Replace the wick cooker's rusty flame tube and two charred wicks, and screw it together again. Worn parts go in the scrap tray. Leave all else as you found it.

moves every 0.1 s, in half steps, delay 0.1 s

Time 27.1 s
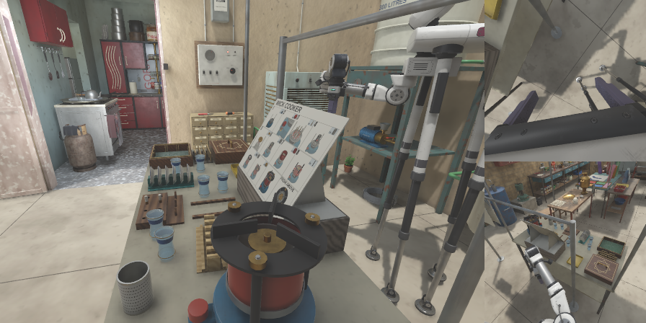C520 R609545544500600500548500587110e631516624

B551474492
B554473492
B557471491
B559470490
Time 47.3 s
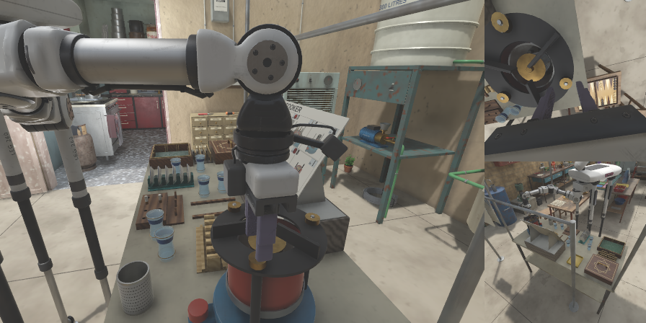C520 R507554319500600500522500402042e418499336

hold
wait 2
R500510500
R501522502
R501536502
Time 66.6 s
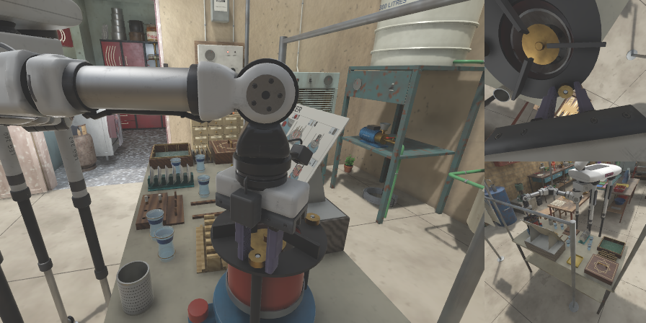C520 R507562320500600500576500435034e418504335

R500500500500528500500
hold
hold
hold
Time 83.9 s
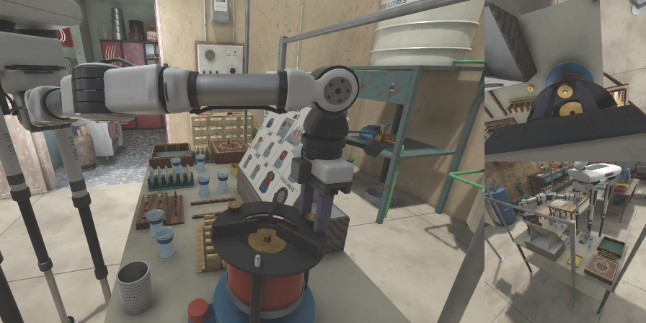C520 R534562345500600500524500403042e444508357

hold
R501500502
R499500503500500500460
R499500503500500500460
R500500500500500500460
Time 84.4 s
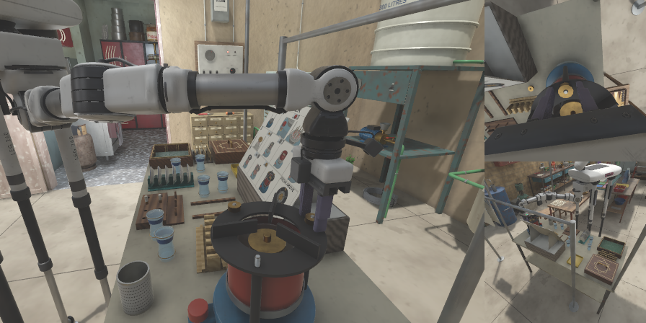C520 R534562346500600500524500403042e444508356

hold
R500500500500500500464
hold
R499500503500492500500
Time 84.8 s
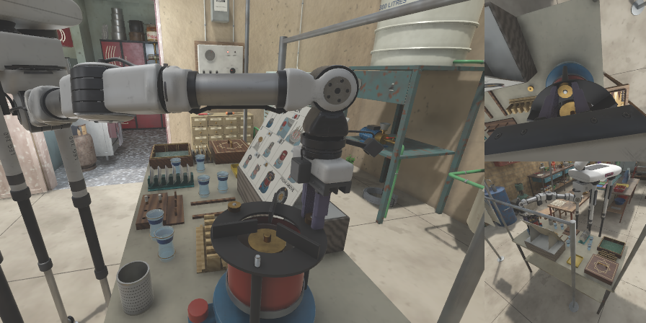C520 R534562345500600500524500403026e444508356

R499500503500452500500
R499500503501408502500
R499500503500384500500
R499500503500378500500
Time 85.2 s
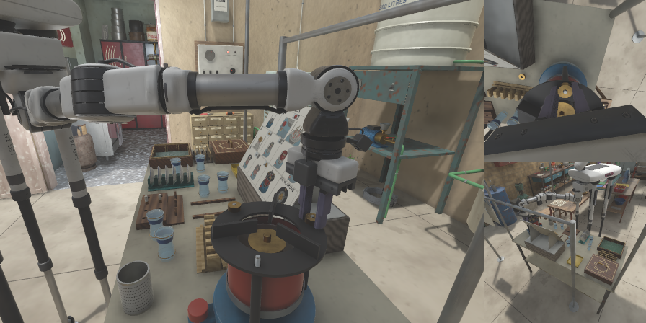C520 R534562345500600500563500423026e444508356

R499500503500378500500
R499500503500380500500
R499500503498380501500
R499500503498380501500
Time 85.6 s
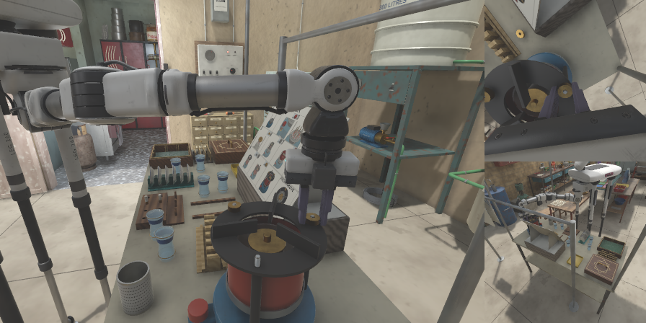C520 R534562345500600500600500499026e444509356

R499500503500378500500
R499500503501378502500
R499500503501380502500
R499500503501380502500
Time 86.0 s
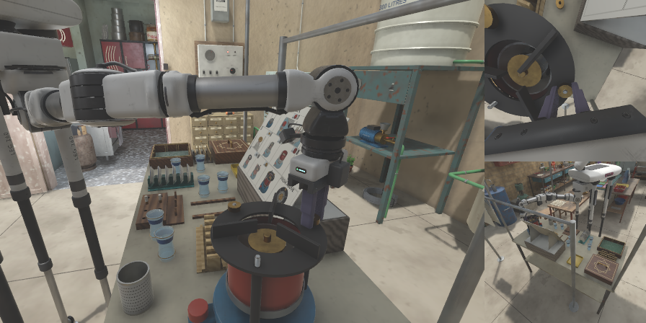C520 R534562345500600500556500583026e444510356

R499500503500378500500
R499500503500378500500
R499500503498380501500
R499500503498380501500
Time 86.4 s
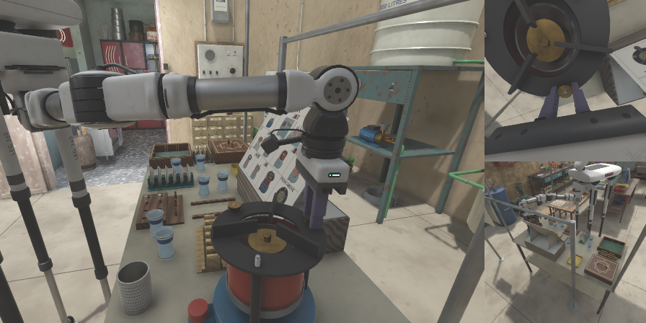C520 R534562345501600500472500596026e444510356

R499500503498378501500
R499498503500378500500
R499498503500380500500
R499498503498380501500
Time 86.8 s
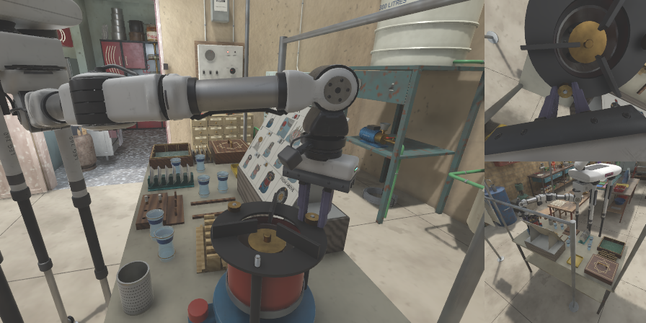C520 R534562345500600500413500549026e444511356

R499498503498378501500
R499498503501378502500
R499498503501378502500
R499498503501380502500
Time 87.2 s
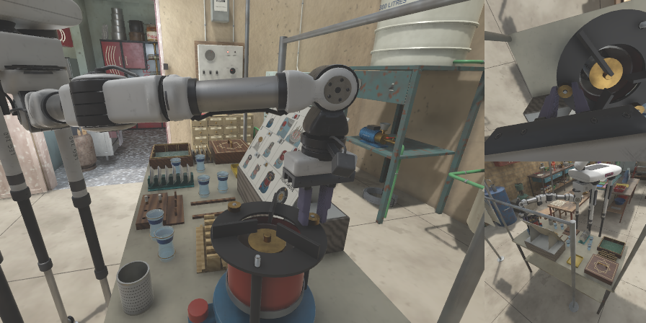C520 R534562345500600500411500455026e444511356

R499498503500380500500
R499498503500386500515
R499498503500426500508
hold
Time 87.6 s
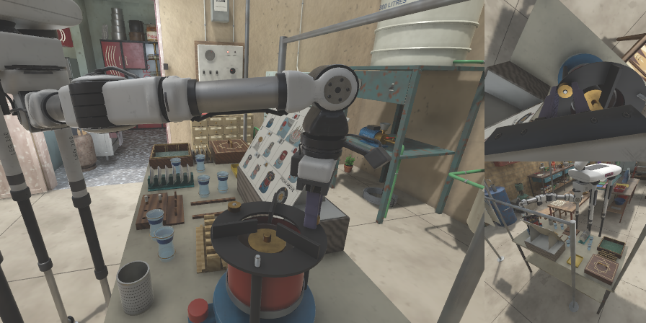C520 R534562345501600500462500408026e444512355

hold
hold
hold
R500502500498508501500
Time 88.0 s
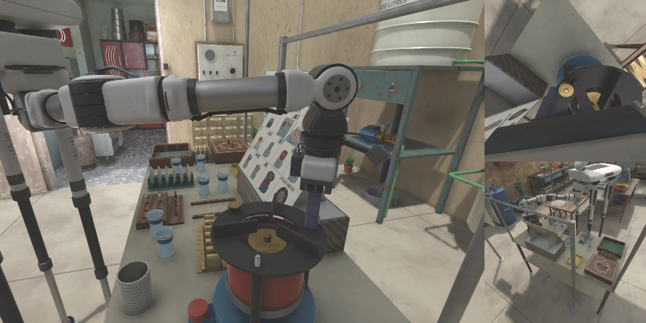C520 R534562346501600500466500406034e444512355

R500502500498550501500
R500500500500594500500
R500500500502616499500
R500500500502622499500
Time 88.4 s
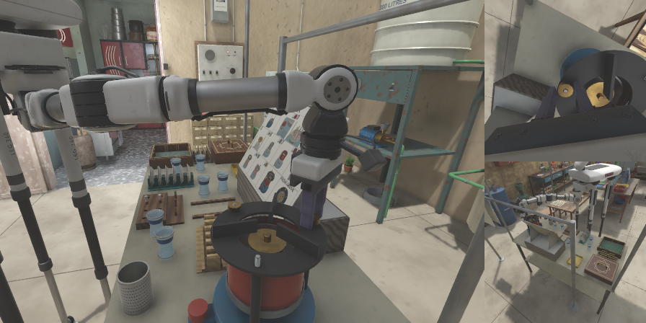C520 R534562346500600500428500430034e444511356

R500500500500622500500
R500498500500622500500
R500500500500622500500
R500500500500622500500
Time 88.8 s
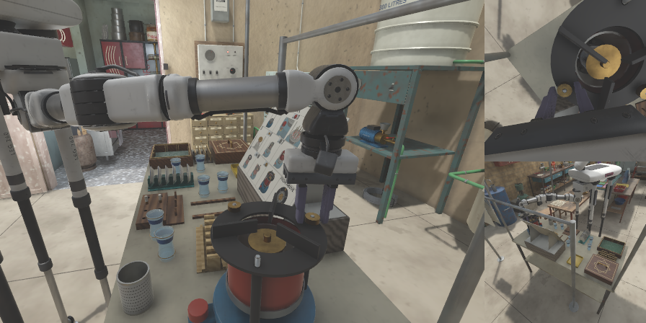C520 R534562346500600500401500513034e444511356

R502500499500622500500
R502500499500622500500
R500500500500622500500
R500500500500622500500
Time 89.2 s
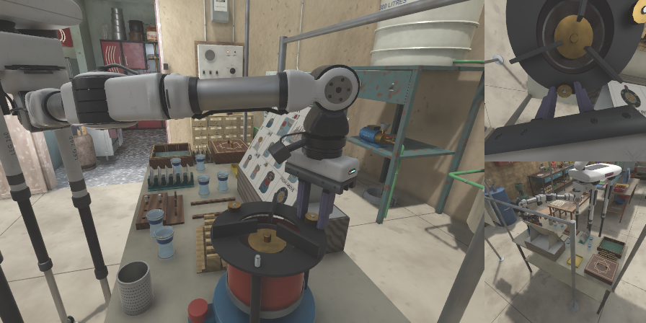C520 R534562346500600500448500585034e445511356

R500500500500622500500
R500502500500622500500
R500502500500622500500
R499500498500622500500
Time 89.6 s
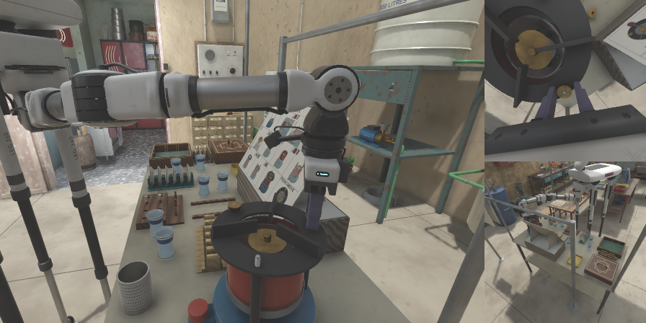C520 R534562346500600500545500589034e444510356

R500500500498622501500
R500500500498622501500
R500500500500622500500
R500500500500622500500
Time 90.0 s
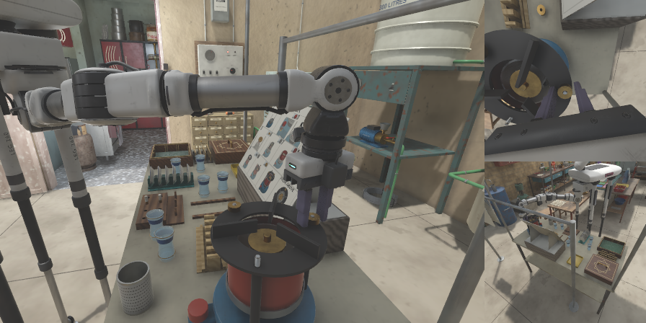C520 R534562345500600500595500532034e445509356

R500498500500622500500
R501498502499622498500
R500500500499622498500
R498500501500614500466
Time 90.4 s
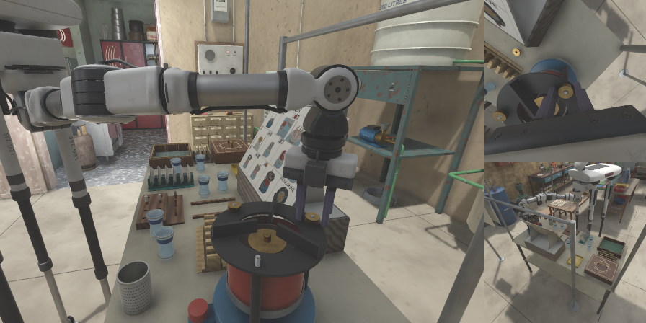C520 R534562346500600499584499446034e444508356

R498500501501572502500
R500500500500528500500
hold
hold
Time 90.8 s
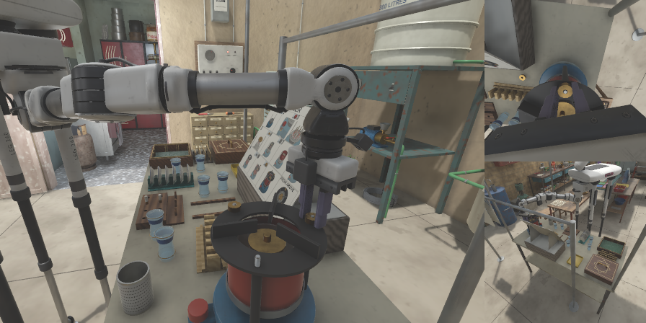C520 R534562345500600499553499415025e444508356

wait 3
R499502503501450502500
R499500503501400502500
R499500503500378500500
R499500503500374500500
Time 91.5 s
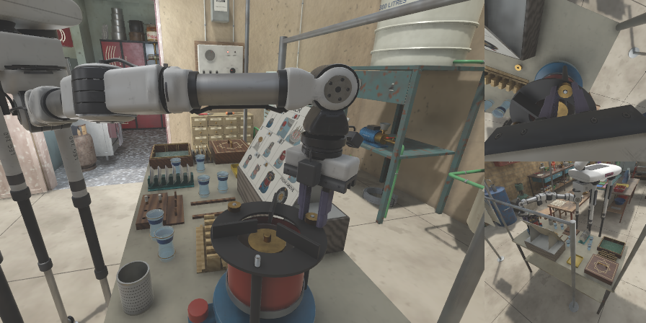C520 R534562345500600499584500446025e444508356

R499500503501374502500
R499500503501376502500
R499500503501376502500
R499500503500374500500
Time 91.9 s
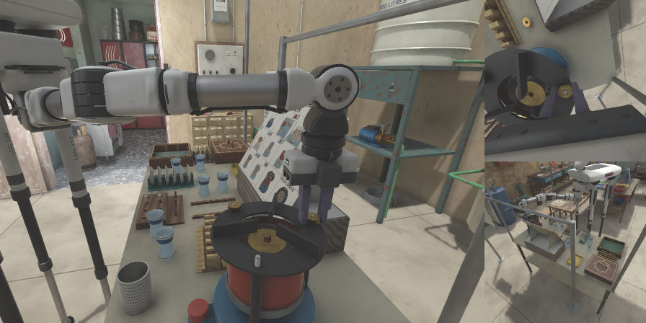C520 R534562345500600500598500522025e444509356

R499500503500374500500
R499500503501376502500
R499500503501376502500
R499500503501376502500
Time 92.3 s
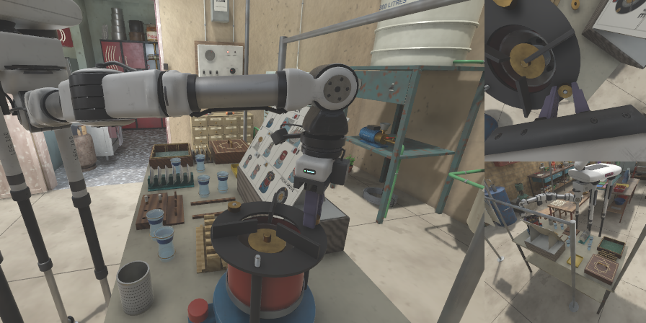C520 R534562345500600500543500590025e444510356

R499500503500374500500
R499500503500374500500
R499500503500376500500
R499500503501376502500
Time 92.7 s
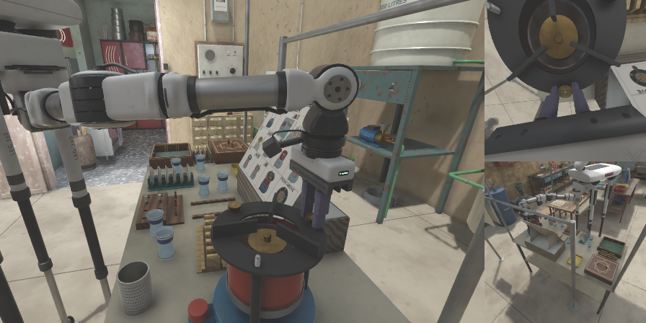C520 R534562345500600500456500590025e444510356

R499500503500376500500
R499500503500374500500
R499500503500374500500
R499500503500376500500
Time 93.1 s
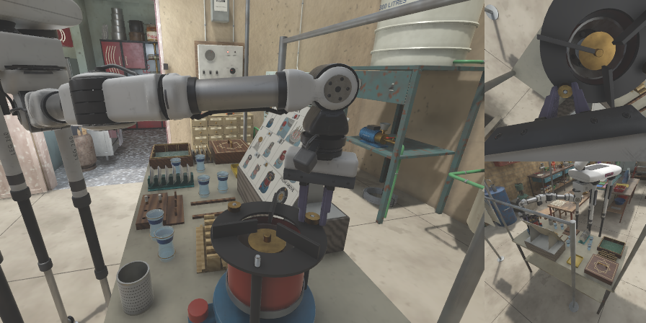C520 R534562345500600500403500522025e444511356

R499500503500376500500
R499500503501374502500
R499500503498374501500
R501500502500386500514
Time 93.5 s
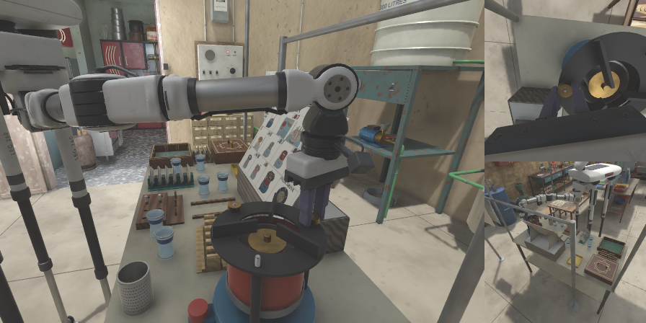C520 R534562346500600500430500429024e444511355

R501500502500428500510
R501502502500472500500
hold
R499500498500508500500
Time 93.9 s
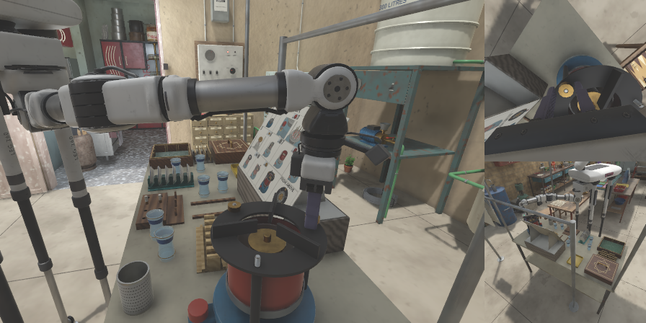C520 R534562346500600500467500406034e444512355

R500500500500550500500
R500500500500596500500
R500500500500618500500
R500498500500622500500
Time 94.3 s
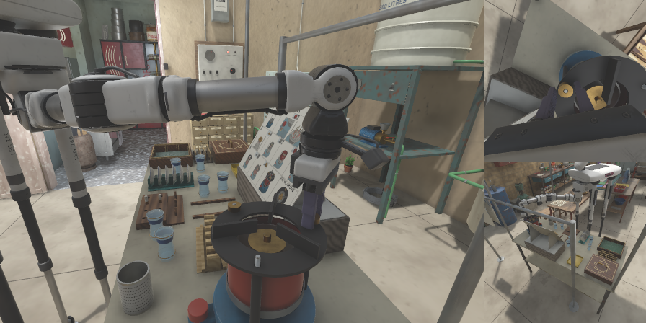C520 R534562346500600500436500423034e444511356

R500498500500622500500
R502498499500622500500
R502500499500622500500
R500500500500622500500
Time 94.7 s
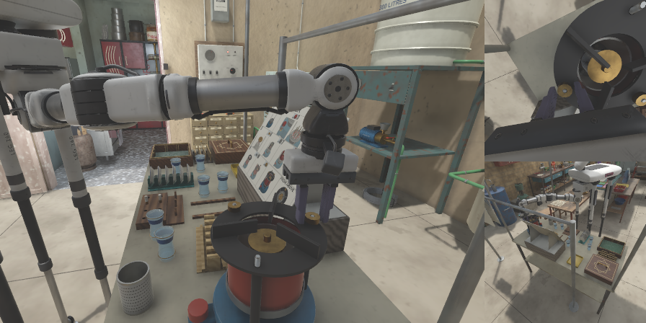C520 R534562346500600500400500502034e445511356

R500500500500622500500
R500500500499622498500
R501500502499622498500
R500500500500622500500
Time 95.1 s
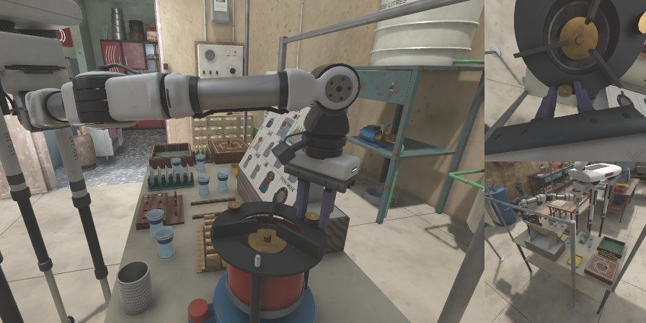C520 R534562346500600500439500579034e445510356

R500500500500622500500
R500500500500622500500
R500500500500622500500
R500500500500622500500
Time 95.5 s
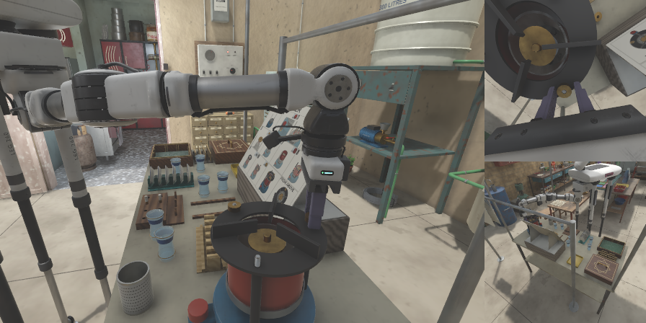C520 R534562346500600500524500597034e445510356

R500500500500622500500
R500500500500622500500
R500500500500622500500
R500498500500622500500
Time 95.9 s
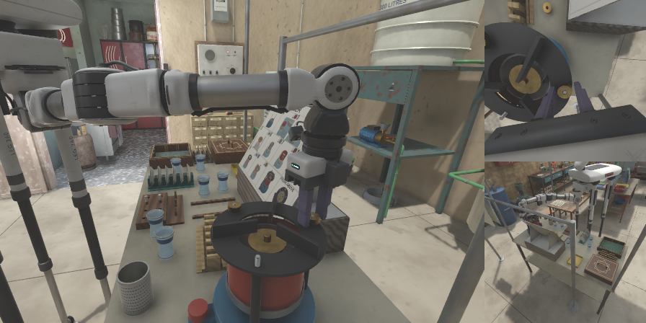C520 R534562346500600500595500531034e445509357

R500498500500622500500
R500500500500622500500
R500502500500622500500
R500502500500614500466
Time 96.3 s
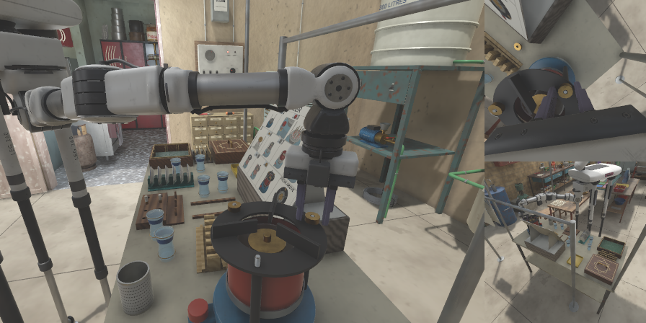C520 R534561346500600500584500445034e444508357

R500500500500572500500
R500500500500528500500
hold
hold
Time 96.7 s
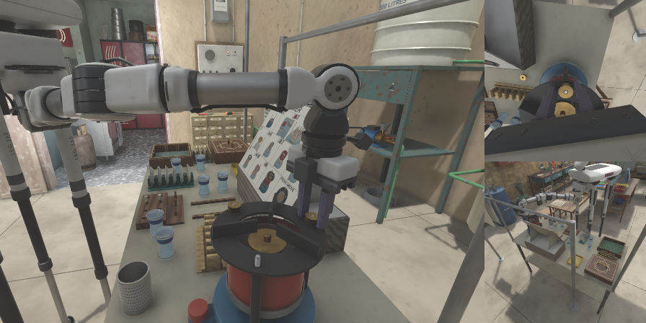C520 R534561346500600500553500415034e444508357

hold
hold
hold
R498500501500450500500
R498500501500400500500
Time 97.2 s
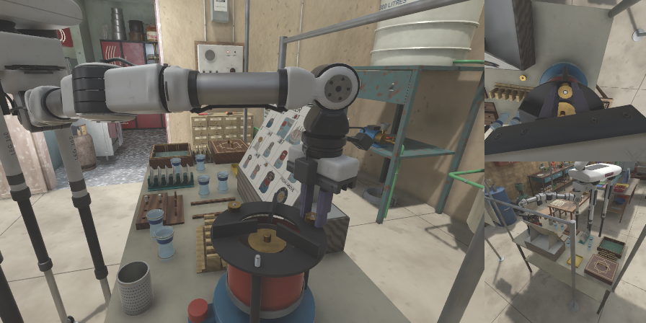C520 R534562346500600500553500415025e444508357

R498500501500378500500
R498500501500376500500
R500500500498376501500
R500500500498376501500
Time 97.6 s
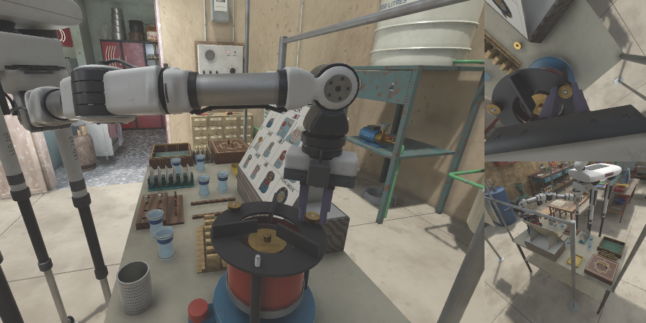C520 R534561346500600500599500490025e444509356

R500500500500378500500
R500500500500378500500
R500500500500378500500
R501500502500378500500
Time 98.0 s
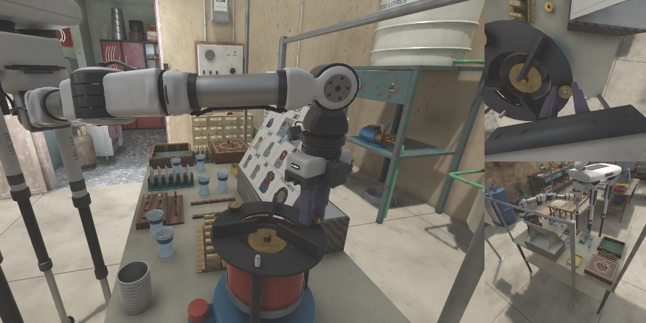C520 R534561345500600500570500572024e444509356

R501500502500378500500
R501500502500378500500
R501500502500378500500
R501500502500378500500
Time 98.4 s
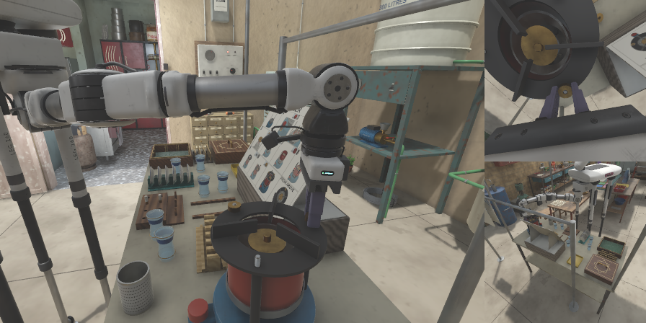C520 R534561345500600500488500599024e444510356

R501500504500378500500
R501500504500376500500
R501500504500376500500
R499500504500378500500
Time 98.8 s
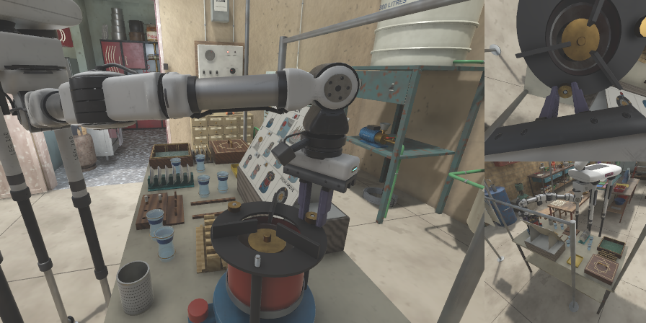C520 R534561345500600500421500562024e444510356

R499500504500378500500
R499500504500378500500
R499500504501378502500
R499500504501376502500
